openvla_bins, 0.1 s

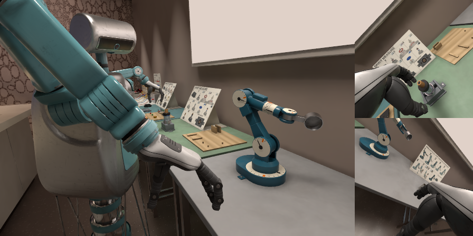R 11 156 388, 7 97 23, 100 -7 -3, 96, tips 15 -12 123, 21 106 124, 4 106 125. L -146 -120 1405, 7 97 23, -95 14 -29, 60, tips 15 -9 125, 21 -84 125, 4 -84 126. Base. Camera 1264, -7 -97 -23

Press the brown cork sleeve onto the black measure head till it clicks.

done
